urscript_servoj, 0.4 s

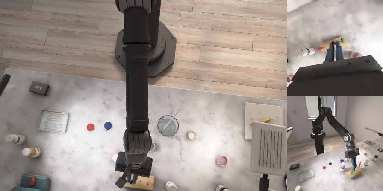R joints -52 67 44 -11 36 18, 566 661 108, 42 36 -83, 65 -76 1, 8. Camera 471 629 1007, -13 -19 -97, -79 61 -2
servoj([-0.9094, 1.1614, 0.7762, -0.1919, 0.6359, 0.3159])
rq_move(237)

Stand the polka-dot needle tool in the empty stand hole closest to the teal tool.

servoj([-0.9093, 1.1711, 0.7778, -0.1949, 0.6241, 0.3194])
rq_move(255)
